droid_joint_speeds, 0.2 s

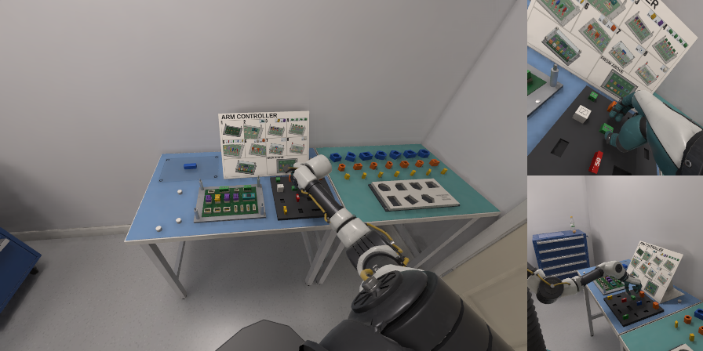R joints 16 42 79 26 -55 29, 514 -558 60, 10 2 -99, 86 -51 7, 27, tips 15 26 124, 23 68 126, 6 68 125, -10 40 66, -21 40 59. Torso joints 321. Base. Head -36 40. Camera 86 -56 687, 59 -45 -68, -59 -81 3

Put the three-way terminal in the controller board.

[0.00, -0.01, -0.06, 0.00, 0.05, -0.03, 0.73, 0.000, 0.000, 0.000, 0.000, 0.000, 0.000, 0.000, 0.000, 0.000, 0.000, 0.000, 0.000, 0.000, 0.000, 0.000, 0.000, 0.000, 0.000, 0.00, 0.00, 0.00]
